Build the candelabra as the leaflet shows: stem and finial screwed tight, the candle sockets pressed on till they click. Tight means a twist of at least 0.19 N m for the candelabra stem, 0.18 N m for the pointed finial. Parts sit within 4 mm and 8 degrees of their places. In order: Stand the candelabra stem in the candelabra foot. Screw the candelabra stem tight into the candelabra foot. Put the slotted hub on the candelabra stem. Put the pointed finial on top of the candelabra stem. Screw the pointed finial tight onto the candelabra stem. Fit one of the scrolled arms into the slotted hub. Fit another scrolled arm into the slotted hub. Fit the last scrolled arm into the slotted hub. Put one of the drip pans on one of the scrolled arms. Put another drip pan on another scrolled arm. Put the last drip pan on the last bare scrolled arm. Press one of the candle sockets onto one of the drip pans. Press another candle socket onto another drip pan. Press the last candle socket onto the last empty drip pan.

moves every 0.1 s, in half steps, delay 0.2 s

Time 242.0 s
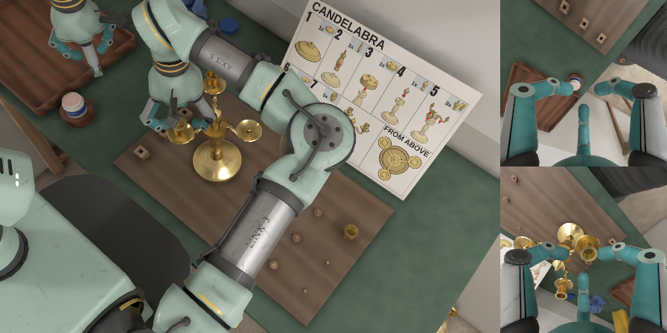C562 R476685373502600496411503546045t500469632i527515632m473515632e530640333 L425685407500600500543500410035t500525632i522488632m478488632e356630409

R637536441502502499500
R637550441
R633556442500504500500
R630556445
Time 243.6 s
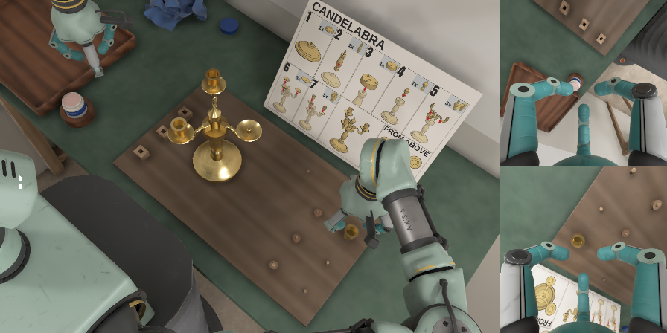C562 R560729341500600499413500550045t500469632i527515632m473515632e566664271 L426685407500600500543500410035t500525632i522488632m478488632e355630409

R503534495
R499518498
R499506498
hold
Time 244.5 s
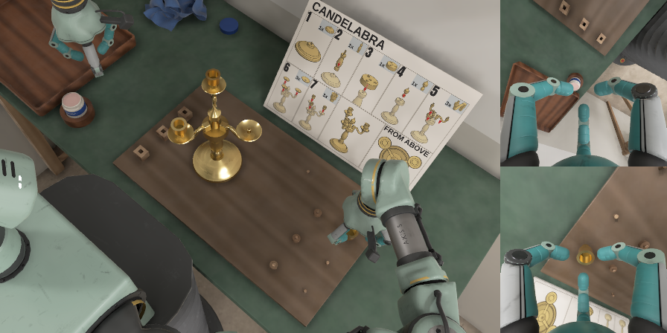C562 R562737340500600500414501550045t500469632i527515632m473515632e566669270 L426685407500600500543500410035t500525632i522488632m478488632e355630409

hold
hold
hold
R498496501
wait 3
R497510505
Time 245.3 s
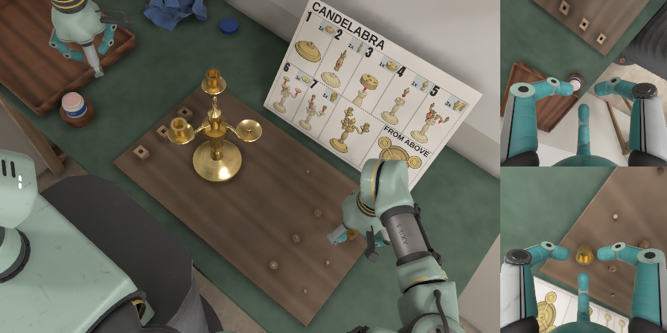C562 R562737340500600500414501550045t500469632i527515632m473515632e566669270 L426685407500600500543500410035t500525632i522488632m478488632e355630409

R496522509
R494534510
R497536505
R498534501
R499526498
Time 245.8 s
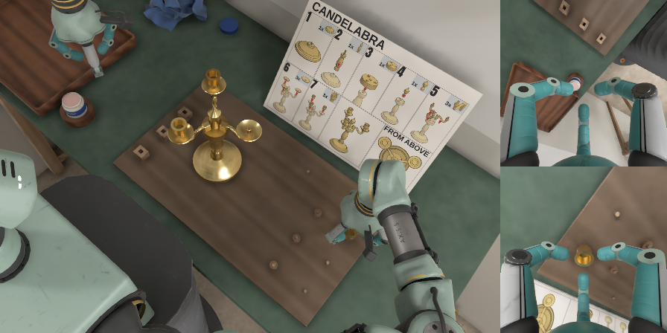C562 R561741342500600500414501550045t500469632i527515632m473515632e565672272 L426685407500600500543500410035t500525632i522488632m478488632e355630409

R498518499
hold
hold
hold
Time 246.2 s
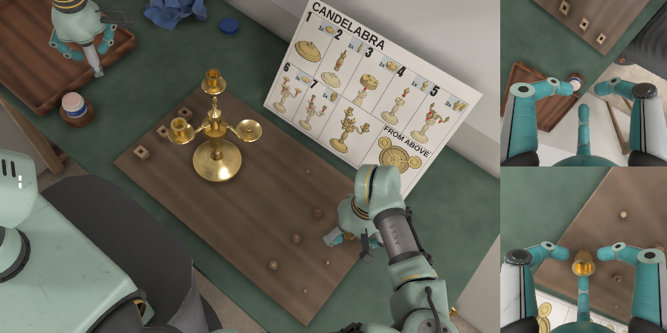C562 R561746342500600500413501550045t500469632i527515632m473515632e565674272 L426685407500600500543500410035t500525632i522488632m478488632e355630409

hold
Rt500507500i493496500m507496500
R499498498t500511500i490494500m510494500
Rt500511500i490494500m510494500
Rt500510500i490495500m510495500
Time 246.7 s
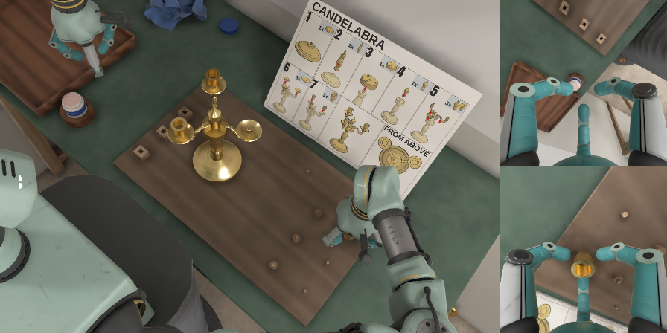C562 R561746342500600500413501550034t500475632i522512633m478512633e565674273 L426685407500600500543500410035t500525632i522488632m478488632e355630409

Rt500503500i500501500m505498500
Rt500498499i497498498m502499499
Rt500501496i492495494m507496494
Rt500504496i489493493m509495493
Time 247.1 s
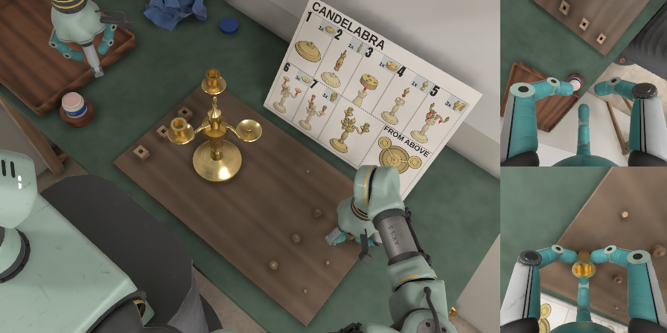C562 R561746342500600500413501550024t500479633i518510633m484509633e565674272 L426685407500600500543500410035t500525632i522488632m478488632e355630409

Rm508496494
Ri491495495
hold
hold
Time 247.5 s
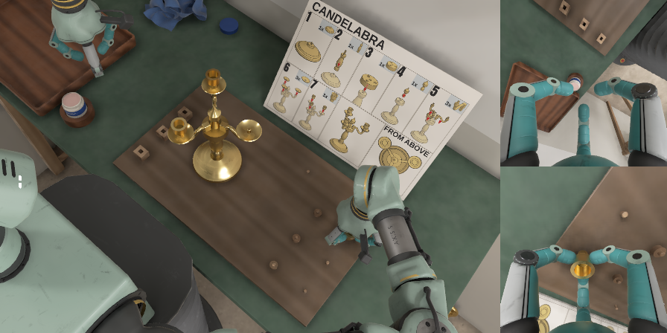C562 R561747342500600500413501550022t500479632i516509632m485508631e565674273 L426685407500600500543500410035t500525632i522488632m478488632e355630409

R499488498
R499478498
R499466498
R499462498
R499462498t500505497i491494494m508496495
